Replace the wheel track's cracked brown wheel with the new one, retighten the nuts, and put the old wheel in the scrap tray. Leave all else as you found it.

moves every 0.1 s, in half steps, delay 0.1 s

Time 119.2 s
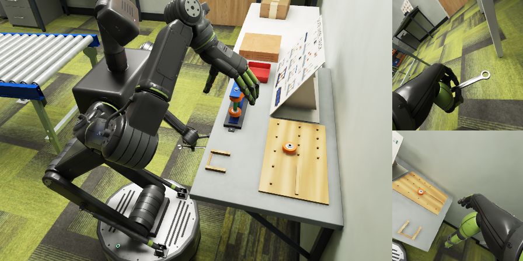C542 R517610411500600500597500474096t515488623i521606624m504606625r487607622l472604602e464602359 L484803556499600506513506401002t517466607i519443609m507455563r490457556l478458551e432712554

R500458500e500460500 L500458500e500460500
R500460500e500460500 L500458500e500460500
R500460498e500460500 L500460500e500460500
R500460498e500460500 L500458500e500460500
R500458498e500460500 L502458498e500460500
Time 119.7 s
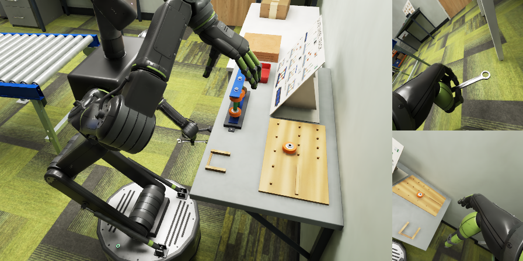C542 R517599411500600500597500474096t515488623i521606624m504606625r487607622l472604602e464591359 L484792556499600506513506401002t517466607i519443609m507455563r490457556l478458551e432701554

R500460498e500460500 L500458500e500460500
R500460500e500460500 L500460500e500460500
R500460500e500460500 L500458500e500460500
R500458500e500460500 L500458498e500460500
R500462498e500462500 L500462500e502460498
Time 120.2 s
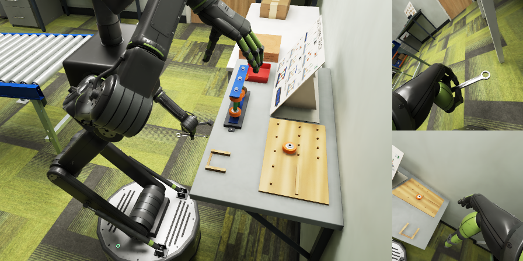C542 R517588411500600500597500474096t515488623i521606624m504606625r487607622l472604602e464580359 L484781556499600506513506401002t517466607i519443609m507455563r490457556l478458551e432690554

R500468498e501464496 L500468500e505462497
R500474500e501468496 L500474500e505468495
R500482500e500478498 L500480500e503478496
R500490500e500490500 L500486500e500488500
Lt502494497i500504497
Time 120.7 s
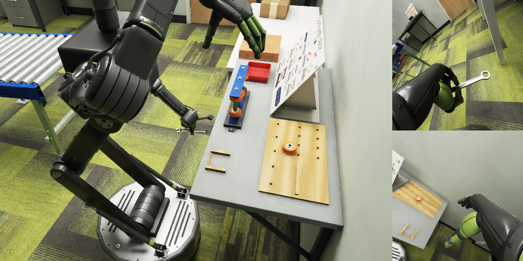C542 R517580411500600500597500474096t515488623i521606624m504606625r487607622l472604602e464572358 L484774556499600506513506401002t517466607i519443609m507455563r490457556l478458551e433681553

R500496500
hold
hold
hold
B497496500
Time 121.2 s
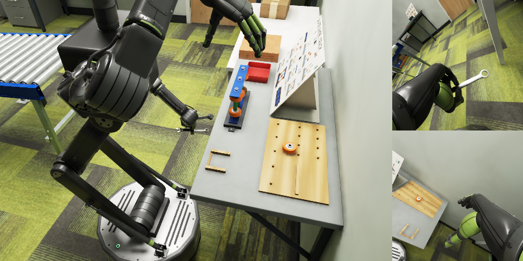C542 R517580411500600500597500474096t515488623i521606624m504606625r487607622l472604602e464571358 L484773556499600506513506401002t518466607i519443607m507455563r490457556l478458551e433680553

B490487500
L498496498 B481474500
B473463500
B467457500
B466456500
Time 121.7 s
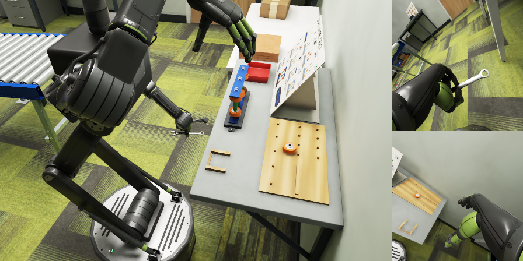C542 R508580404499600500597501474096t515488623i521606624m504606625r487607622l472604602e454571350 L475773549499600506513506401002t518466607i519443607m507455563r490457556l478458551e423680545

B470460500
B476468500
B485480500
hold
hold
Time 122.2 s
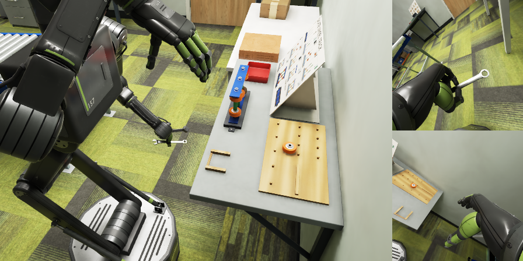C542 R487580387500600501597500474096t515488623i521606624m504606625r487607622l472604602e436571336 L455772533500600506513506401002t518466607i519443607m507455563r490457556l478458551e405680531

hold
hold
hold
hold
hold
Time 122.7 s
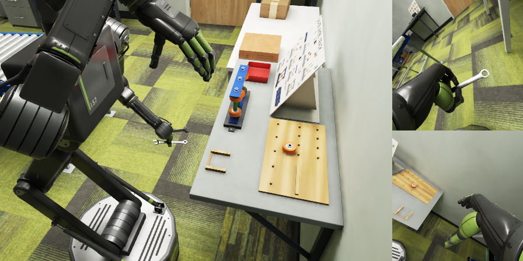C542 R489580389500600500597500474096t515488623i521606624m504606625r487607622l472604602e436571336 L456773534499600506513506401002t518466607i519443607m507455563r490457556l478458551e405680531

hold
hold
hold
Le486506477
Le471510456
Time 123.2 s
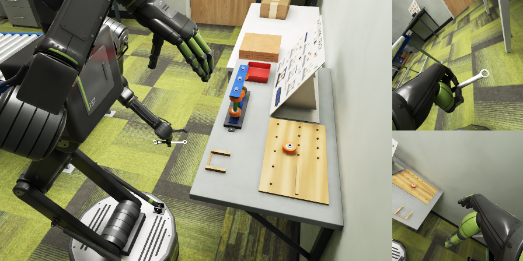C542 R488580388500600500597500474096t515488623i521606624m504606625r487607622l472604602e436571336 L456773534499600506513506401002t518466607i519443607m507455563r490457556l478458551e404680531

Le469512446
Li500503499e473512445
Le477510443
L513482517
L537452545e508492536
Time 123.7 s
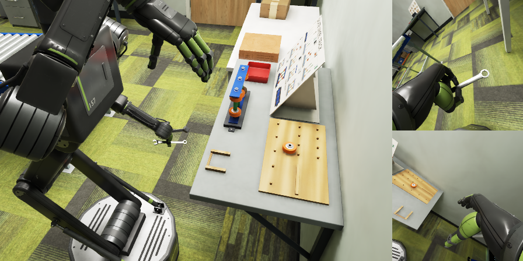C542 R488580388500600500597500474096t515488623i521606624m504606625r487607622l472604602e436571336 L456773534499600506513506401002t518466607i519443607m507455563r490457556l478458551e397683517

L555430567500502500500
L559426571500504500500
L557428571
L559426571500502500500e530484552
L559424569500504500500e533482555
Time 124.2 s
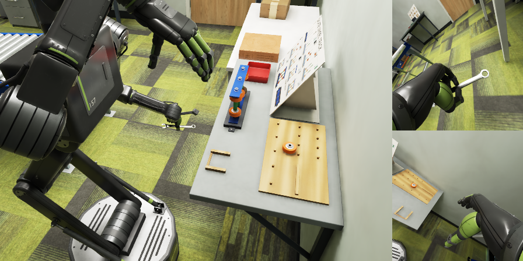C542 R488580389500600500597500474096t515488623i521606624m504606625r487607622l472604602e436571336 L469757550499600506511506401002t518466607i518443608m507455563r490457556l478458551e401680528

L559424567e536482549
L558420561500504500500e536482547
L555412556500508500500e532476548
L550406553500512500500e528472548
L548400549500514500500e526468549
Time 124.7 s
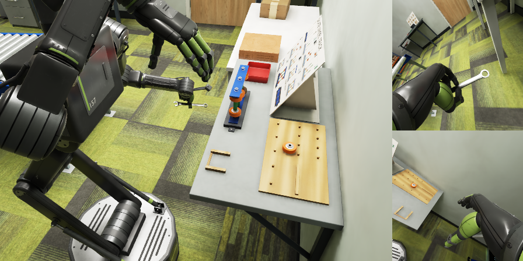C542 R489580389500600500597500474096t515488623i521606624m504606625r487607622l472604602e436571336 L484736567499600506506506400002t518466607i518443608m507455563r490457556l478458551e411675542

L545400542500514500500e526464547
L544400540500516500500e527464545
L544398538502516498500e527462541
L541398535502516500500e530462540
L540396537500516500500e534458538
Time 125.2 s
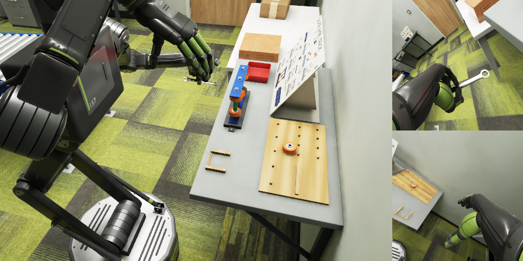C542 R489580389500600500597500474096t515488623i521606624m504606625r487607622l472604602e436571336 L497709580500600506492506400002t518466607i518443608m507455563r490457556l478458551e418666555

L542396540500516500500e536456537
L547394535500516498500e543454534
L555394522500516498500e551450531
L562398505500520500500
L571404490500530500500
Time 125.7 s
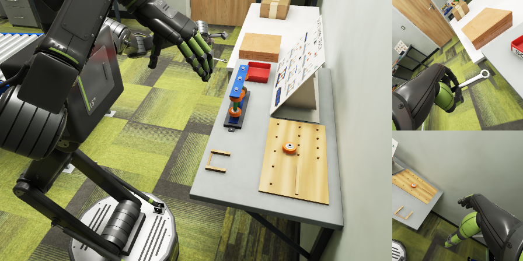C542 R488580389500600500597500474096t515488623i521606624m504606625r487607622l472604602e436571336 L510681589501600506477506403002t518466607i518443608m507455563r490457556l478458551e429653564

L574416474500538500500
L574426458500538498500
L577432444500538498500
L580436439500538498500
L575442442500536498500e554432503
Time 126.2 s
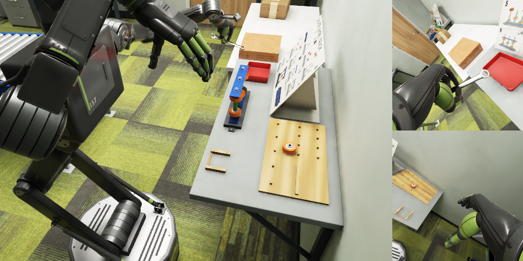C542 R489580389500600500597500474096t515488623i521606624m504606625r487607622l472604602e436571336 L531660581503600505447506415002t518466607i518443608m507455563r490457556l478458551e444638569

L564450448500532498500e547442498
L555456453498528498500
L547458439498530498500
L543460414498536500500
L526468397500538498500
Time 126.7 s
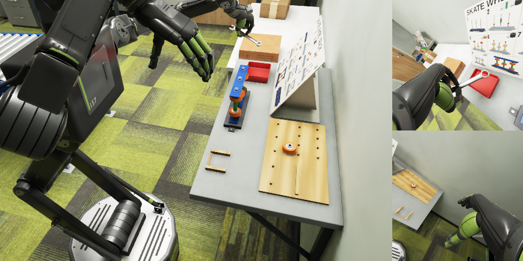C542 R489580389500600500597500474096t515488623i521606624m504606625r487607622l472604602e436571336 L548647566504600504425506434002t518466607i518443608m507455563r490457556l478458551e457627567

L505482387500532498500
L484496383500528500500
L472502383498526500500
L465506384498524500500
L465508388500524500500
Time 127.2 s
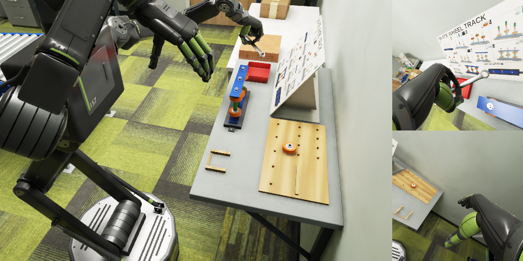C542 R489580388500600500597500474096t515488623i521606624m504606625r487607622l472604602e436571336 L549644537506600503409506459002t518466607i518443608m507455563r490457556l478458551e466633561

L465506388500524500500
L463504386498524500500
L461504386498524500500
L459504387500524502500
L461506388500524502500e538512458
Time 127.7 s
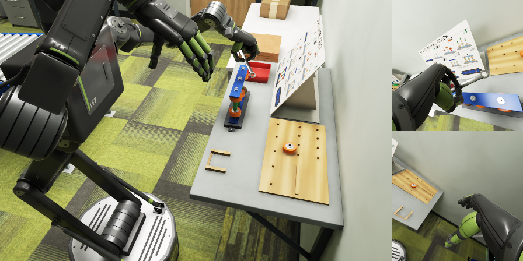C542 R489580389500600500597500474096t515488623i521606624m504606625r487607622l472604602e436571336 L539646506507600501402507481002t518466607i518443608m507455563r490457556l478458551e473640553

L463510388500524500500e537500462
L463512388500524500500e538498456
L463512386498524500500e540500448
L465508384498524500500e543496440
L468506383500524500500e546490435
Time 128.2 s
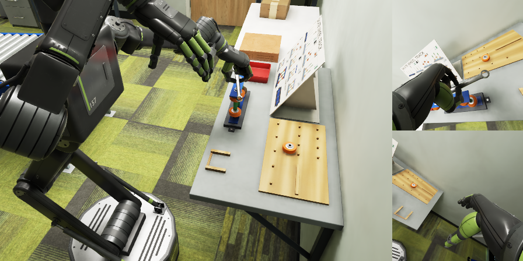C542 R489580388500600500597500474096t515488623i521606624m504606625r487607622l472604602e436571336 L530650476507600500400507503002t518466607i518443608m507455563r490457556l478458551e483641540

L467506385500524502500e541498426
L467510389498524502500e532510420
L465520396498524500500e521518427
L466534403500526500500e511522437
L473550424500520500500
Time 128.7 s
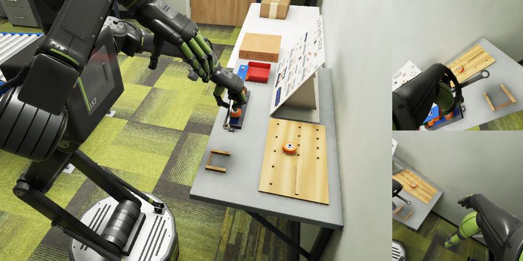C542 R489580388500600500597500474096t515488623i521606624m504606625r487607622l472604602e436571336 L521653445506600499403506525002t518466607i518443608m507455563r490457556l478458551e493642520

L480566452498510500500
L488580478
L495586495t500494496i500503500
L500588502
L498588500
